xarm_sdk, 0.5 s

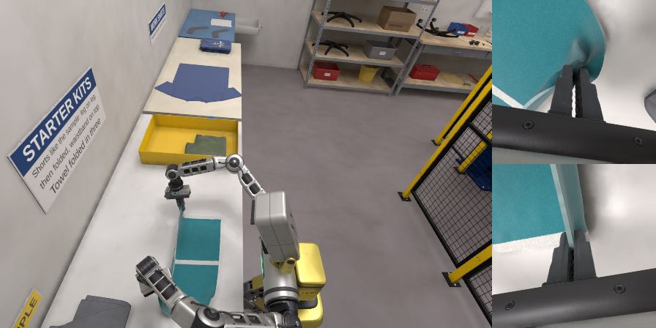R 475 -340 889, -19 28 -94, 98 0 -20, 3. L 486 69 894, -16 0 -99, 89 44 -14, 6. Base. Camera 295 496 2010, -9 -72 -68, -99 3 11
right.set_servo_cartesian([474.5, -340.0, 888.7, -168.0, -15.8, 86.5])
right.set_gripper_position(24)
left.set_servo_cartesian([485.6, 69.0, 894.4, -171.8, -4.1, 115.8])
left.set_gripper_position(44)
base.move(0.0, 0.0, 0.0)

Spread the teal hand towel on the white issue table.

right.set_servo_cartesian([504.5, -340.6, 855.2, -170.5, -16.0, 87.2])
right.set_gripper_position(0)
left.set_servo_cartesian([516.2, 68.8, 863.5, -174.0, -3.6, 120.5])
left.set_gripper_position(55)
base.move(-0.2, 0.0, 0.0)
